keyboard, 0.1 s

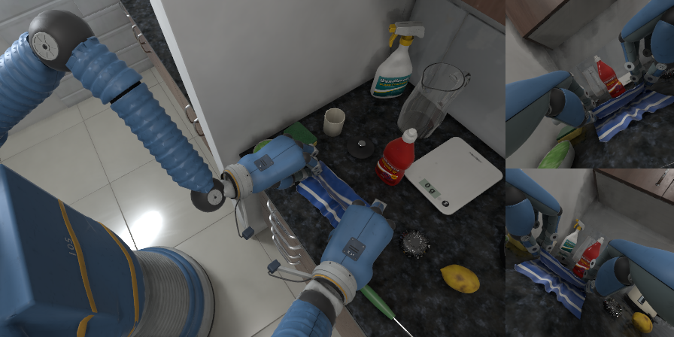R 202 798 276, 37 81 45, 51 -58 63, 0, tips 25 67 198, 43 81 200, 10 85 200, -18 69 90. L 78 802 428, 49 81 31, -68 58 -44, 0, tips 28 -69 198, 43 -87 201, 10 -81 199, -19 -69 90. Camera 865, -9 87 48, 99 10 0

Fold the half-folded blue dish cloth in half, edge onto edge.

R> a6 f5 s3 L> a3 f5 s5
